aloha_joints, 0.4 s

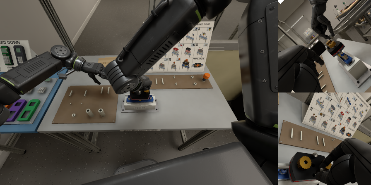R joints 135 7 -131 127 93 -73 151, 407 -82 157, 0 -1 -100, 68 -73 1, 0, tips 12 30 104, 13 48 105, 6 37 54, -8 34 49, -18 32 45. L joints 78 34 -85 71 144 -74 -87, 518 62 133, -15 -40 -90, 32 84 -43, 46, tips 12 1 103, 13 -79 103, 5 -36 62, -8 -33 55, -18 -32 50. Torso joints 740. Base. Head -13 53. Camera 126 -16 535, 58 -14 -80, -23 -97 0
[1.361, 0.598, -1.477, 1.241, 2.506, -1.287, -1.515, 0.57, 0.012, 0.001, 0.103, 0.013, -0.079, 0.103, 0.005, -0.036, 0.062, -0.008, -0.033, 0.055, -0.018, -0.032, 0.050, 2.361, 0.121, -2.284, 2.211, 1.627, -1.277, 2.634, 0.00, 0.012, 0.030, 0.104, 0.013, 0.048, 0.105, 0.006, 0.037, 0.054, -0.008, 0.034, 0.049, -0.018, 0.032, 0.045, 0.740, 0.000, 0.000, 0.000, -0.228, 0.931]

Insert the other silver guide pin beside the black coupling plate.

[1.360, 0.599, -1.477, 1.242, 2.506, -1.287, -1.515, 0.57, 0.012, 0.001, 0.102, 0.013, -0.079, 0.103, 0.005, -0.036, 0.062, -0.008, -0.033, 0.054, -0.018, -0.032, 0.050, 2.349, 0.113, -2.292, 2.211, 1.615, -1.275, 2.646, 0.00, 0.015, 0.051, 0.095, 0.017, 0.027, 0.095, 0.006, 0.037, 0.054, -0.009, 0.034, 0.049, -0.017, 0.032, 0.045, 0.740, 0.000, 0.000, 0.000, -0.227, 0.930]
